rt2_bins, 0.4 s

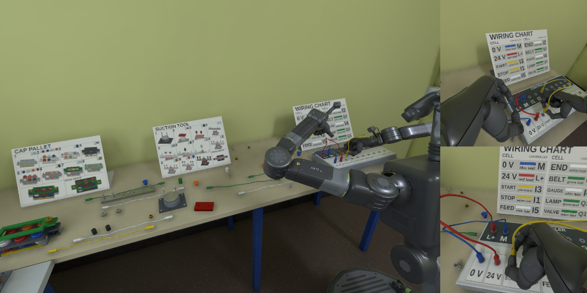R 512 -52 863, 8 57 -82, 100 -9 3, 2, tips 18 33 107, 19 56 108, 7 45 62, -10 43 56, -22 41 51. L 497 95 1012, -6 -65 -76, -99 10 -1, 11, tips 17 -28 106, 17 -66 108, 7 -43 74, -10 -41 66, -22 -39 60. Base. Camera -376 812 1496, 88 -15 -46, -20 -98 -6

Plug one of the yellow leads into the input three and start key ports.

0 128 128 127 128 128 128 255 128 128 128 128 128 128 128 128 128 128 128 128 128 128 128 128 130 128 128 129 130 224 128 128 128 128 128 128 128 128 128 128 128 128 128 128 128 128 128 128
